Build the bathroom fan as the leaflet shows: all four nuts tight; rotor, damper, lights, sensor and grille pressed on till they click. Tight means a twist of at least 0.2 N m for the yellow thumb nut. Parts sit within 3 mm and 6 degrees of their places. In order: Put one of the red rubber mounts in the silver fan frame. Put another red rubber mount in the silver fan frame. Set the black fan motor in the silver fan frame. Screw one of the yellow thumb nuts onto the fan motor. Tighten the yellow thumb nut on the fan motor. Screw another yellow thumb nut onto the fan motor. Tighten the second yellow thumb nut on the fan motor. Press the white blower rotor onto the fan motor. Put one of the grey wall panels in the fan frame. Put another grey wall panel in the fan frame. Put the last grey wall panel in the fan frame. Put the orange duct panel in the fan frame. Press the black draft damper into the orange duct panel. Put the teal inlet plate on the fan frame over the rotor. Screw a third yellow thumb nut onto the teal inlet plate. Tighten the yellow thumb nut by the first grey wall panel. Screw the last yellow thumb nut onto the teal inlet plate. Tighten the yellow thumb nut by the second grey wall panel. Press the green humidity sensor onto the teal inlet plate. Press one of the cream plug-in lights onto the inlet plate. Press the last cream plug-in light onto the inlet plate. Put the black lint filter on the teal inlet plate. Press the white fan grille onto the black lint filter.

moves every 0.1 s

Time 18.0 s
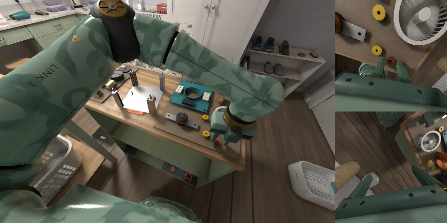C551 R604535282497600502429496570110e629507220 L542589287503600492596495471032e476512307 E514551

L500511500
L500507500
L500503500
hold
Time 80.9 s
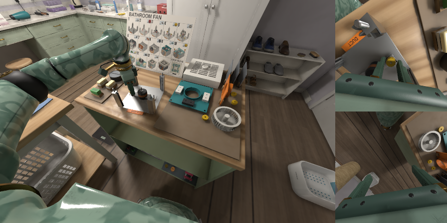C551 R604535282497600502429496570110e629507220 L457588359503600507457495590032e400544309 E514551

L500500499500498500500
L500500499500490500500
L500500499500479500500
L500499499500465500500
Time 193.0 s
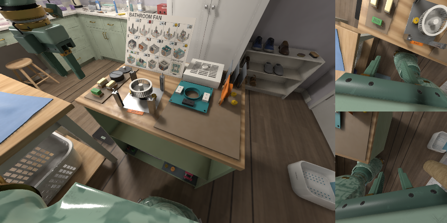C551 R603536282504600501600496507032e630513223 L420546322504600493595495471060e372516280 E514551

R500500499500531500500 L485498491e493501488
R500500500500531499494 L491499494
R500500500500531499500e500499499
R500500499500530500496
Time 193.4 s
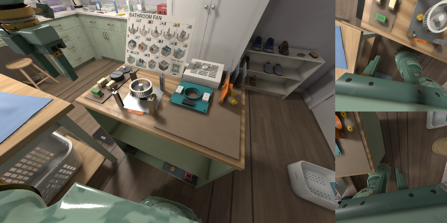C551 R604536282504600499593496463022e630512223 L417545320503600493595495471060e370517277 E514551

R500499500500524500500 L500500500
R500499500500518500500
R500499499500509500500
R500499499500503500500
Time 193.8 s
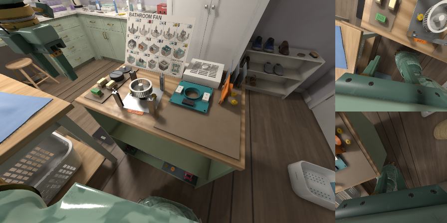C551 R604536282504600498582496444022e630513223 L417545320503600492595495471060e370517277 E514551

hold
hold
B501501502
B504503508
R499500500 B509506515
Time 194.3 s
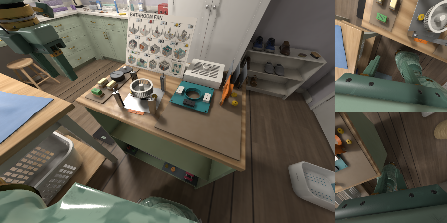C551 R604536282504600498582496443022e630513223 L417545320503600493596495471060e370517277 E514551

B514510523
L499501501 B518514531
B521516537
B523518541
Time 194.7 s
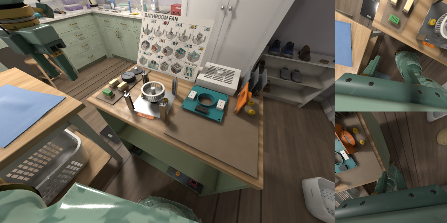C551 R604536282504600498582496443022e629513226 L417545320503600492596495471060e368517276 E514551

B524520545
B525520546
B526520546
B524519543
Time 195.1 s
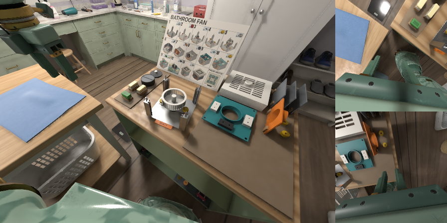C551 R604536282504600498582496443022e630513223 L417545320503600492595495471060e370517277 E514551

B522517539
B519514533
B515511526
B510508519
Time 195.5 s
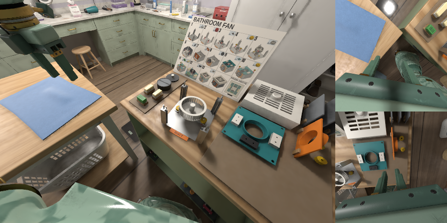C551 R604536282504600498582495443022e630513224 L417545320503600492595495471060e369517276 E514551

B506505510
hold
hold
hold
